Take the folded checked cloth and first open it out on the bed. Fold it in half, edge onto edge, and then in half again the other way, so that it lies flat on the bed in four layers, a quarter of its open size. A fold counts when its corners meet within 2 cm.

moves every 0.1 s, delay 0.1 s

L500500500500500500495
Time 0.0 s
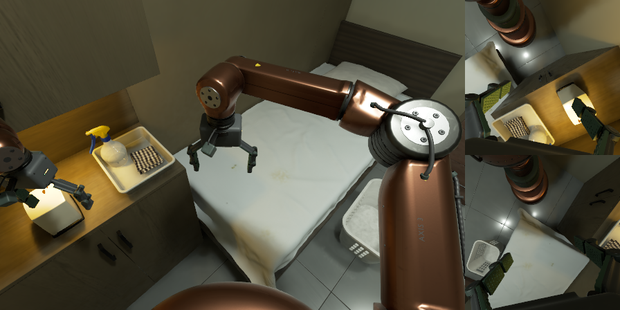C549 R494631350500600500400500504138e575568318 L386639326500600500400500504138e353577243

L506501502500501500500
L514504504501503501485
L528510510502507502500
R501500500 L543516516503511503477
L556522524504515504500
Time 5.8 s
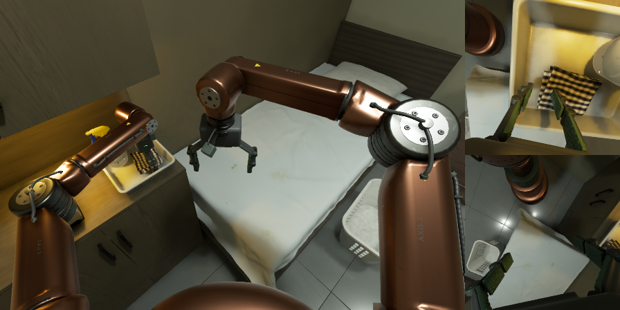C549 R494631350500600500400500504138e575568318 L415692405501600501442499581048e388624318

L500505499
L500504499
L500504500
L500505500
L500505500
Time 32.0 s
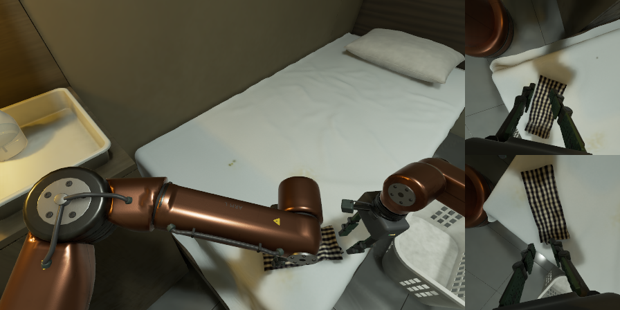C549 R582660309492600499487500599038e639584240 L529660301497600499486500599038e444577291

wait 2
R500509498501500501500 L500509498501501500500
R500520496502500501500 L501521496503501501500
R501539493504500501500e506506493 L502539493504501501500
R502552490505500501500 L503552492506501501500
R502556491505500501500 L502557492505501501500
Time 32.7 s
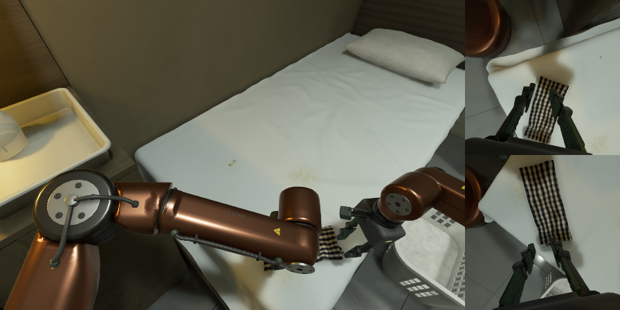C549 R582669307492600502488497599038e640586238 L530669300496600503487497599038e446581292

R501554492504500501500 L502554494504501501500e511525505
R500544495 L502544496e509520503
R500534497 L500533498
R500520499 L500520499
R500510500500500500494 L499511499501500499494
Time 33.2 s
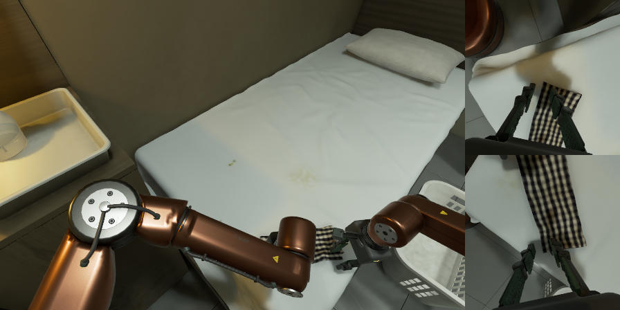C549 R583687305491599506488493599038e641590239 L530687298495600506488493599038e449590293

R500504501 L500504501
R499501503500500500488 L499501503500500500488
R499500503 L499500504500500500500
R499500504500500500493 L499500504500500500493
R499499505 L499500504
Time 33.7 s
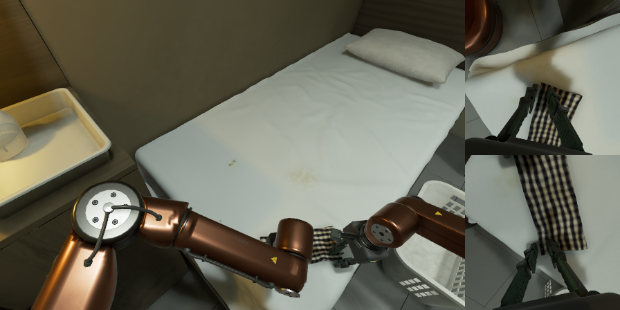C549 R583688306491599506488493599022e640591240 L530688300495600507488493599022e449591293

R499499505500500500490 L499499505500500500492
R499499505 L499499505
R499499505500500500492 L499499505500500500492
R499499504 L499499504
R499499504501500500495 L499499505500500500495
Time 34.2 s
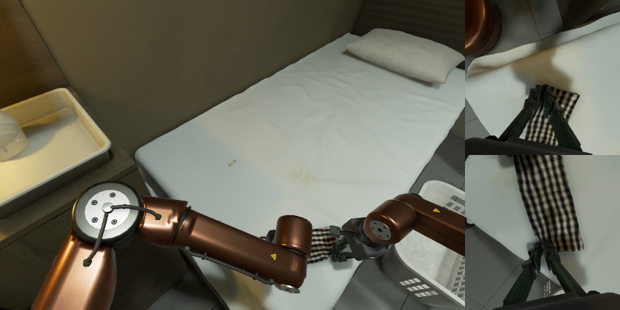C549 R582687308491599505488493599007e640591241 L530688301495600507488493599009e449591293

R499499505 L499499505500500500495
R499499505 L499498505
hold
R500499501
R500499500500500500490 L500500500
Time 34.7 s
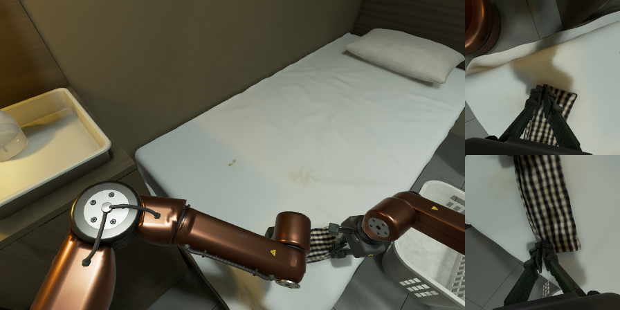C549 R582687310491599506488493599003e639592242 L529687303495600506488493599008e448591293

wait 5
L499501500
hold
hold
R500493501 L500494501
R500485502 L500486502
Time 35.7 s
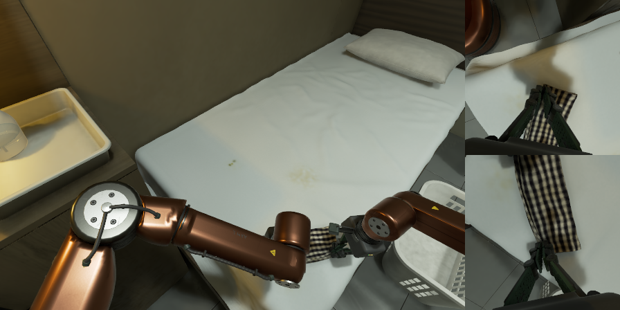C549 R582687310491599506488493599003e639592242 L529687303495600506488493599008e448591293

R500473504 L500474504
R500465505 L500465505
R500465505 L500464505e497479496
R500471505 L500470504
R499481503 L500481503
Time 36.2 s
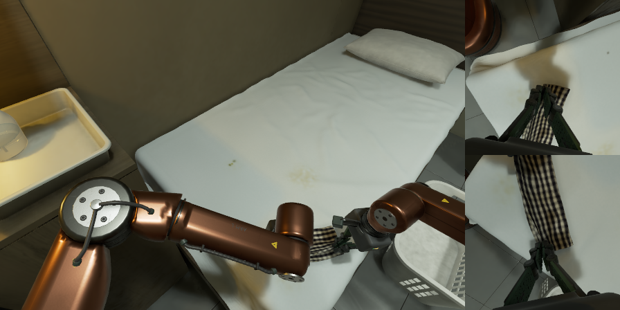C549 R582677312491599506488492599003e639589240 L530677305495600507488493599008e447585292

R500490502
L500496500
R500498500
hold
hold
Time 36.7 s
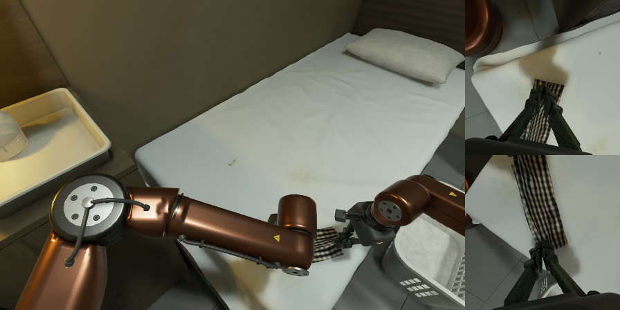C549 R582673312491599506488493599003e639588240 L530673305495600506488493599008e447583292

hold
R501490503499499499500 L501490503
R502478506498499499500e496492504 L501478506499500499500
R502460511497499499500e493487507 L502460511497499499500
R502446515496500498500 L502446515496499499500
R501441524496500498500 L502440523495499499500e501477493
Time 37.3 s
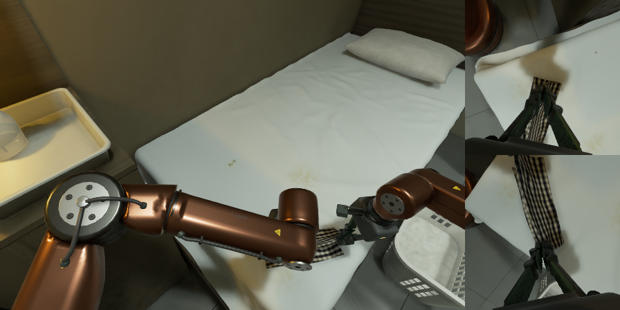C549 R583666314491600504487495599003e638585242 L530666307496600505487495599008e446579291

R500447531495499498500 L500446530495500499500
R498475538 L498474537
R495506542 L496506542498500500500
R494532544499500499500 L495532544
R494545544 L494544544
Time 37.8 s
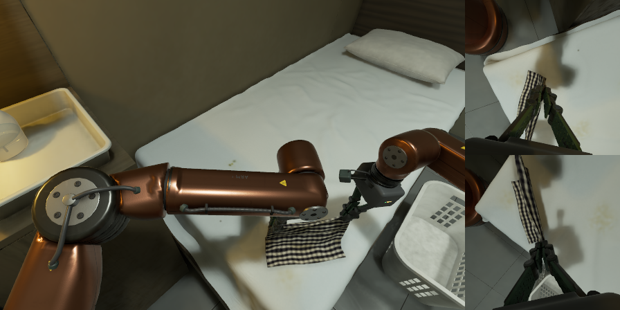C549 R583654328493600499486500599003e629585254 L530654320497600499487500599008e449580291

R494548543501500500500 L493547543e510532506
R493550542 L493549542e513533505
R494551542 L493550543e517534504
R494550542501500500500 L494549542
R495544539 L494543540
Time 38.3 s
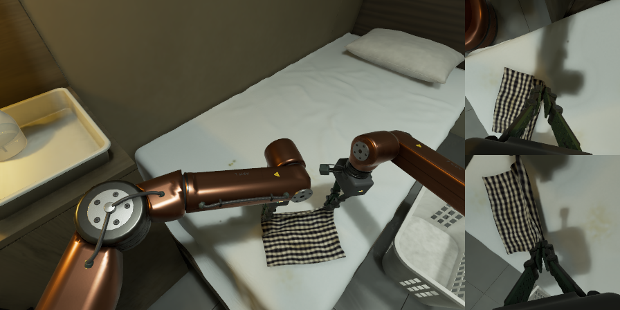C549 R580672344492600498486501599003e618595268 L528673337496600498487501599008e455593293

R495536536 L495535536
R495527531 L495526531
R496520526 L496518526
R497512518 L497512518
R498506510501500500500
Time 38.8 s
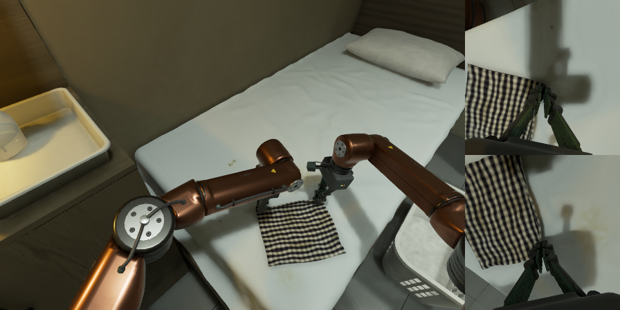C549 R578685357492600498486501599003e606605277 L526685350497600499487501599008e463604292

hold
hold
hold
hold
R500499499500500500510 L499499500500500500509
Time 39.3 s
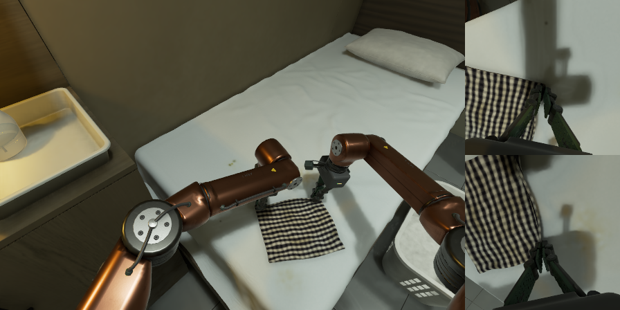C549 R578686359492600499486500599003e606605277 L526686352497600500487500599008e463604292

R500499499500500500506
hold
hold
R500499500500500500513 L500499499500500500512
hold
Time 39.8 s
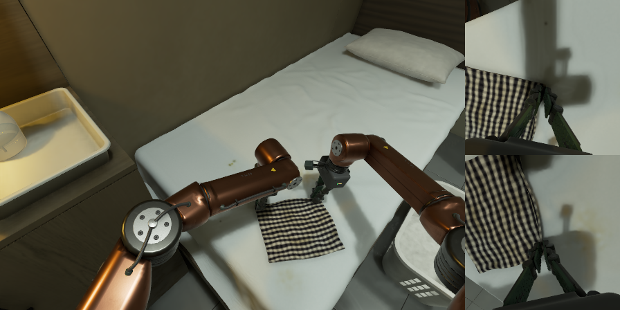C549 R578686359492600499486500599009e606605277 L526686352497600500487500599014e463604292

hold
hold
hold
hold
R500489499500500500515 L500490499500500500515
R500472497 L500472498
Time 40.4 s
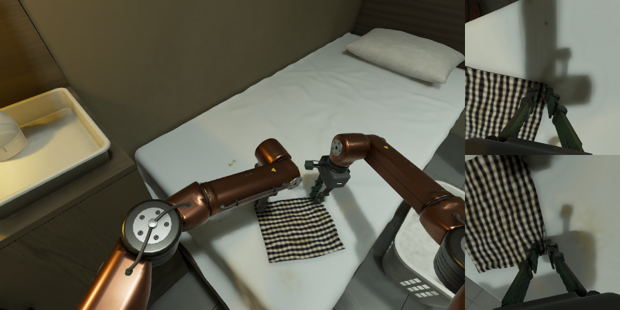C549 R578686359492600498486500599023e606605277 L526685352496600499487500599023e463604292

R502459487500500500515e516472489 L502459488500500500516e490471501
R506456470 L506455470e480464502
R509462453 L509462453e473463501
R512470441 L510470441e472466501
R513474434 L511474435e475469499
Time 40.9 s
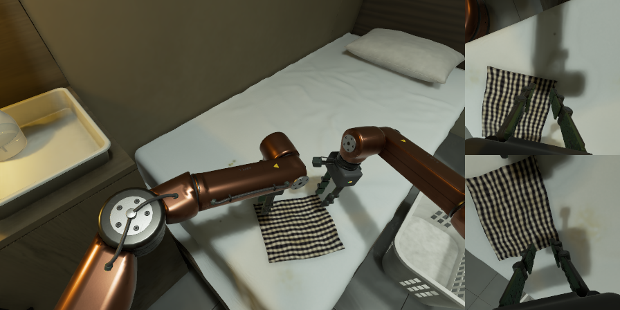C549 R581671348492600499486500599038e617594268 L528671341496600500487499599038e456592292

R513476431 L511476431e480472498
R513477431 L512477431e486475497
R513477432499501501500 L512478432499499500500e492476496
R512480439 L511480440e496477495
R510484450 L509484451e499483496
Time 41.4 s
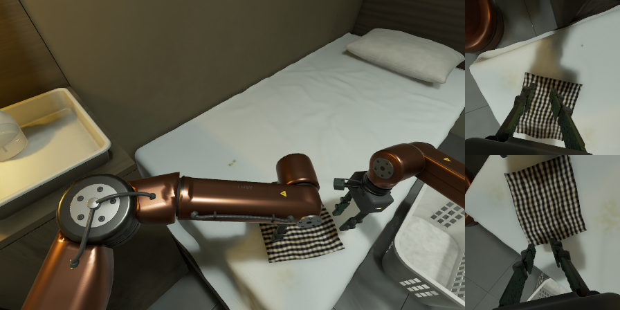C549 R586662322492600500487499599038e634585247 L532662315496600500486499599038e449581291

R506489466499500500500 L506489466e500489497
R503494481
hold
hold
hold
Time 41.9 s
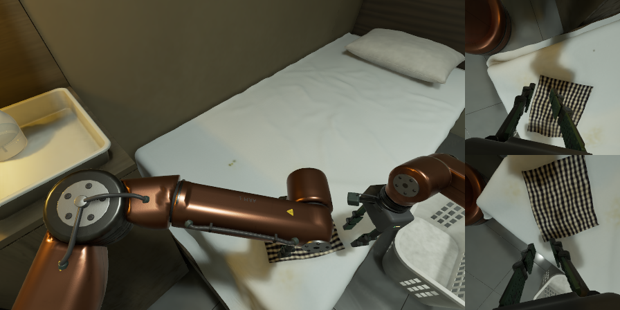C549 R587660313492600499487500599038e638584240 L534660306496600500486500599038e449578290

L500499499
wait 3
R500509499501499500500 L500510498501500500497
R501521499502499501495 L501522497502499500495
R502540498504498501500 L502541494504499501500
R503553498505498501495 L503554493505498501500e510521504
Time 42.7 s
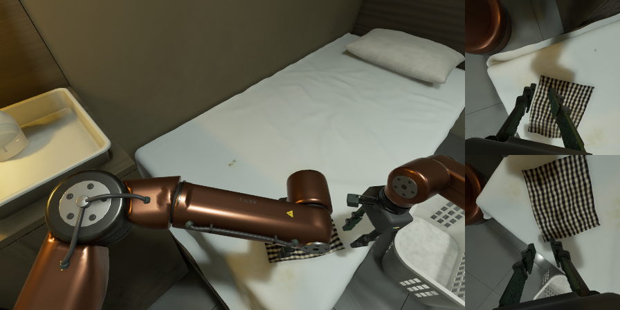C549 R587663313492600500486499599035e639585240 L534663306496600500486499599034e450581291

R503558497505498501500 L503559492505499501500
R502554498504498501500 L502555494504499500500
R501545498 L501545496503499500500
R500534499 L500535498
R500521499501500500500 L500521499
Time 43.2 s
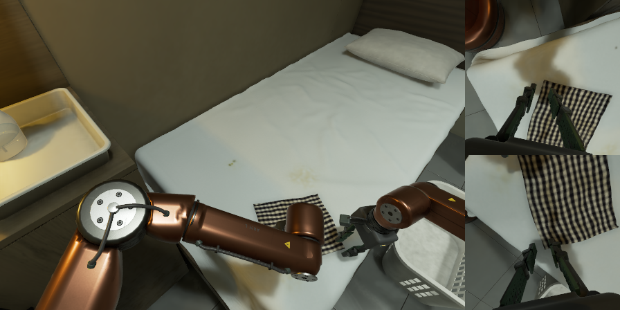C549 R588684313491599505484494598032e640592241 L535684304495600506484493598033e454590292

R500510500501500500495 L499511500500500500493
R500503501 L499503501
R499500502500500500490 L499501502500500500489
R499500503 L499500503
R499500503500500500495 L499500504500500500495
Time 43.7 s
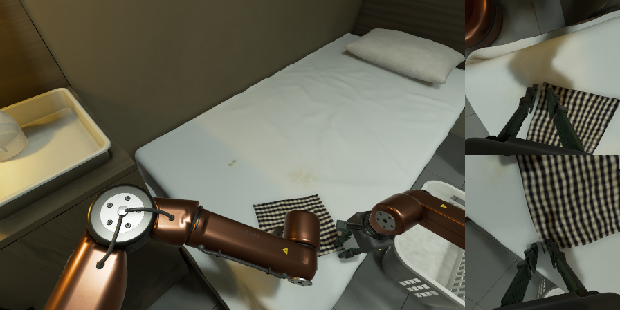C549 R588688313491599505484493598022e640593242 L535688304495600506484493598022e454592293

R499500504 L499500504
R499500504500500500493 L499500504500500500493
R499500504 L499500503
R499499504500500500493 L499499504500500500493
R499499504500500500496 L499499504500500500496
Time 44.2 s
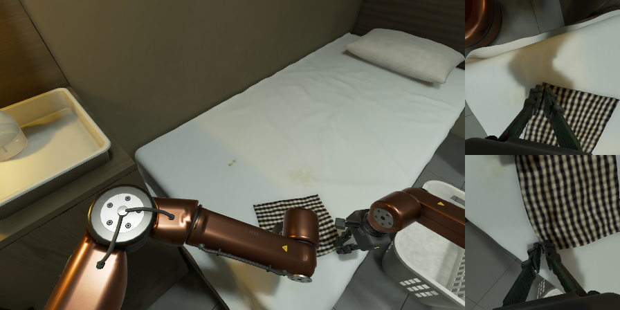C549 R588688315490599505484493598010e639593243 L535688306495600506484493598010e454593293

R499499504 L499499504
R499500504500500500495 L499500504500500499495
R499500504 L499500504
hold
hold
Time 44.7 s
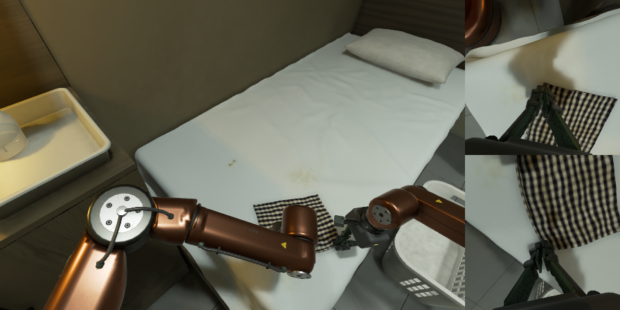C549 R588688316490599505484493598003e638594244 L534688307495600506484493598003e453593293

hold
R499493503 L499492503
R498484508e496492504 L498484508e499489499
R497471515 L497471516
R496461523499501499500 L496461523499500500500
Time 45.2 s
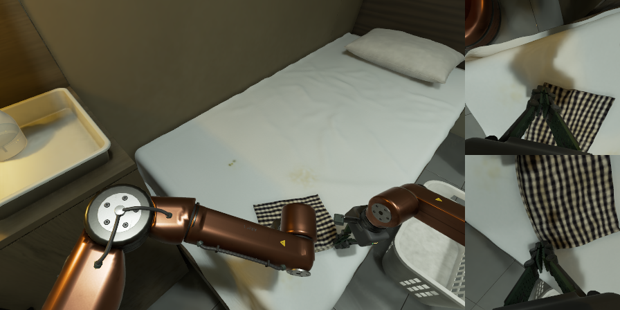C549 R587686318490599505483493598002e637592245 L534686309495600506484494598003e452591293

R494459532 L494459532
R492463540498500499500 L493462540498500500500
R491473547498500499500 L491472547498501500500e503496499
R490482552498500499500 L491481552497501500500e508502499
R490494554498501499500 L491493555e513510500
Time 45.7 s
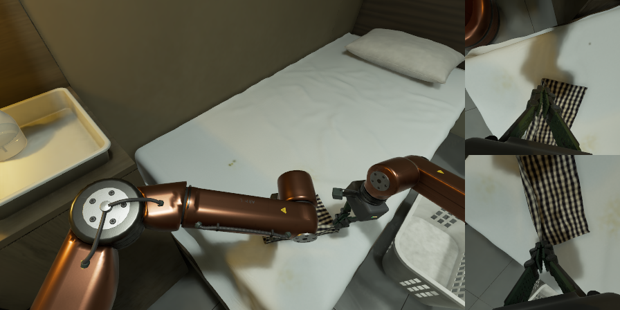C549 R585672332491600503484496599002e629591256 L532672323496600504484496599003e452587292

R490504554498501499500 L490504555498500500500e517517500
R491514550 L491514550
R492519543499500499500 L492520544499500500500
R494524534 L493523535
R495527527 L494526528
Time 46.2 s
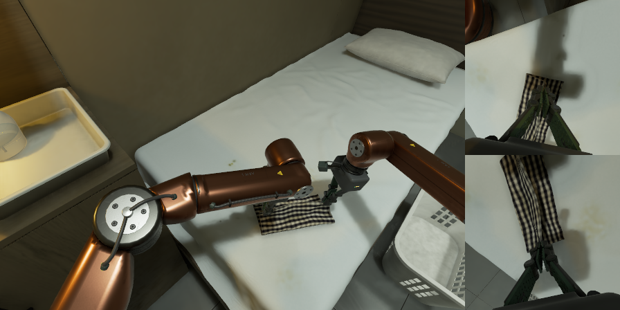C549 R582675352491600499485500599002e613598272 L529675343496600500484500599003e460596292

R496527521 L496527521
R497523516 L497524516
R498516510 L498516510
R499508505 L499508505500500500500
hold
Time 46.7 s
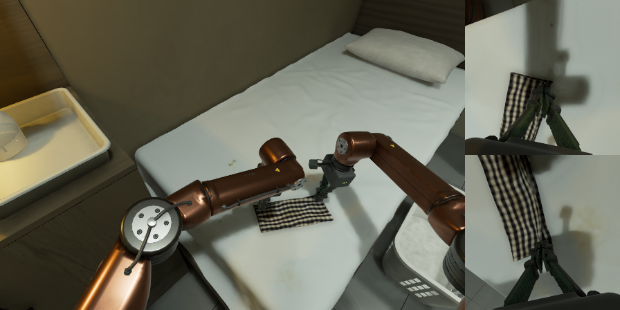C549 R581684359492600499484500599002e607604276 L527684350495600500485499599003e464603291

hold
hold
hold
R500499499500500500510 L500500499500500500510
R500499499500500500507 L500499499500500500504
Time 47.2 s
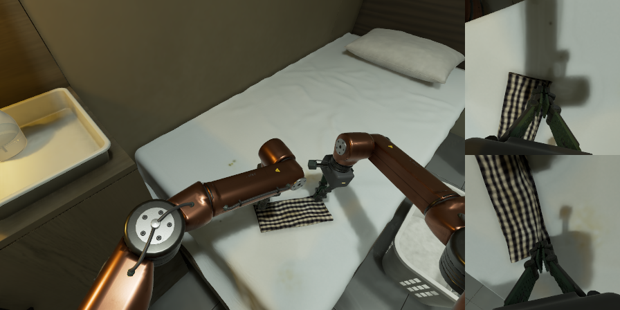C549 R580685359492600499484499599004e607604276 L527685351495600500484499599006e465603291

hold
hold
R500499500500500500514 L499499500500500499506
hold
hold
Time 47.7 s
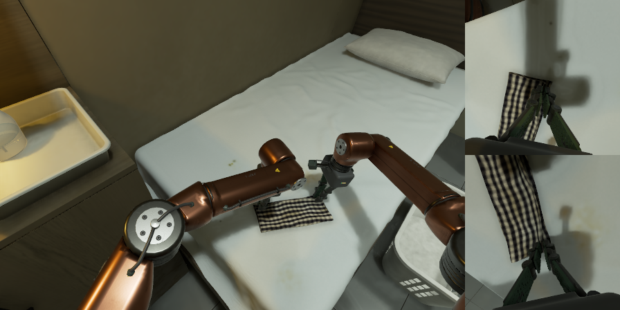C549 R581685359492600499484499599015e607604276 L527684351496600500484500599008e464603291

R499499500 L500500499500500500500
R499496500500501500516 L500499499500500500508
R497480499500502499500
R495463498500504499500 L500498500500500500514
R488459496499510499500 L500491500
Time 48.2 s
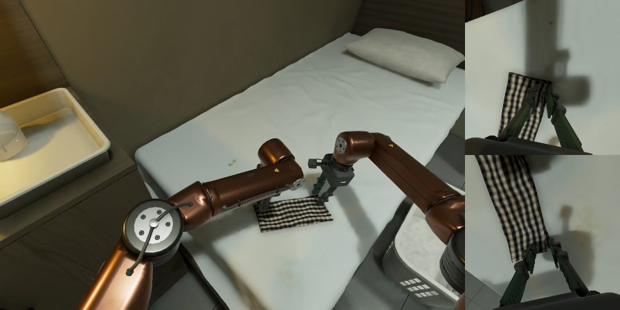C549 R580680359493600499486499599038e607602276 L527685351496600500484500599022e464603291

R480466493498517499500 L500483499500500500515
R475479491498522499500 L499474499e497482500
R473487490498524499500 L497468497500500500506
R472489490499525498500e495486501 L495463492
R471491490498525498500e493487501 L492462486
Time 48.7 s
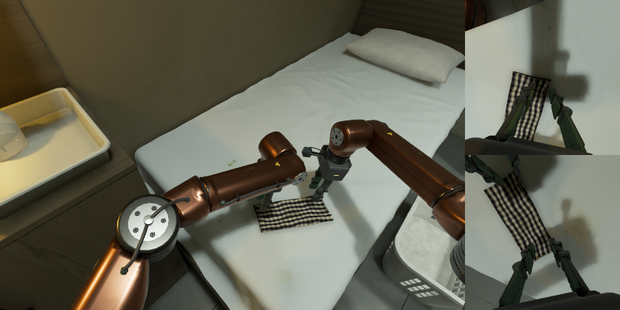C549 R571671356494600499513501599038e606595276 L527675350496600500485500599038e462597291

R470491490498525499500e492487502 L489463481
R471492490498525499500 L487465478500501500500
R472492490499525499500 L486466475
R471492490499525499500 L486466474
R471491490499525499500 L485466474499500499500
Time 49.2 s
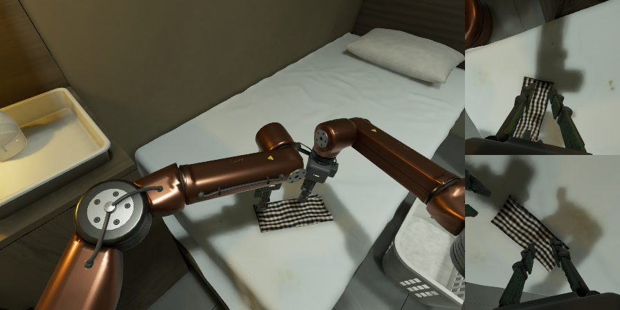C549 R560668353496600499546503589038e603591277 L522662342496600501485499599038e450586292

R471492491499525499500 L486466474
R471492490499525498500 L485466475e472474494
R472492490499525498500 L486466474499501499500
R471491490499525498500 L486466474
R471492490499525499500 L486466474
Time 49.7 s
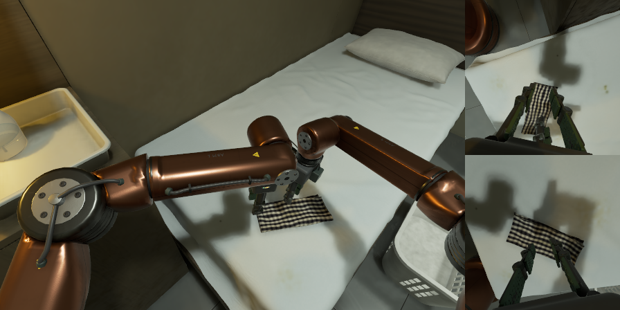C549 R549665349498600499573502568038e599587279 L516649332498600500486499599038e439576291

R471492490499525499500 L485467474
R471492490500525499500 L485467475
R471491490500525499500 L486466474500501500500e479479490
R472492490500525498500 L486467475e481478489
R472492491500525498500 L487471477e481480489
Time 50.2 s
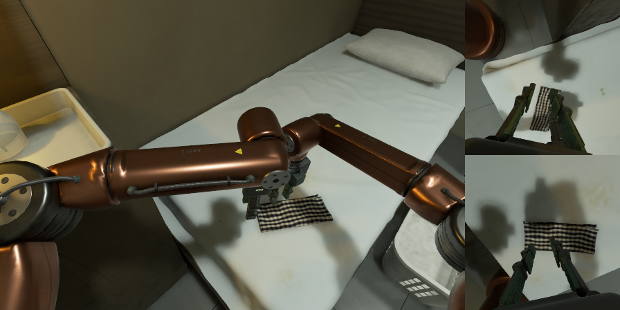C549 R537662346499600499592501540038e594584280 L511636322498600501487499599038e430568287

R473493491500524499500 L489474480
R477494492500520499500 L491480485
R483495494500515499500 L494485489499500500500
R489496496500509500500 L496491493
R495498498500505500500
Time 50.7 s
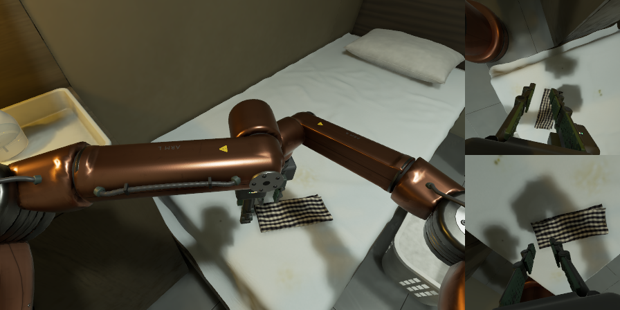C549 R529660343501600499599499515038e588582282 L507628317498600500487500599038e425564284

hold
hold
hold
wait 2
R506500501500495500500
R512501504500490500500
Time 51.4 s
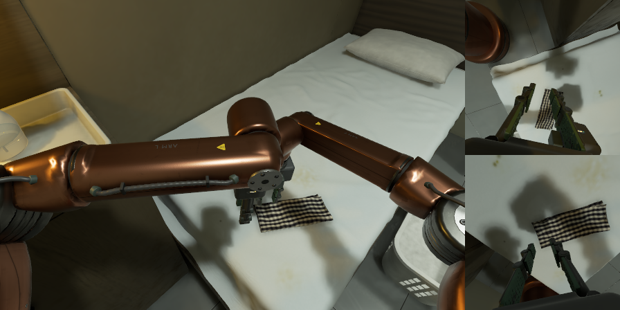C549 R528660343500600499599500513038e588582282 L507628316498600500487500599038e425564284

R523502507500481500500
R532503510500473500500
R539503512500467500500
R542504513500465501500
R543505514500464501500
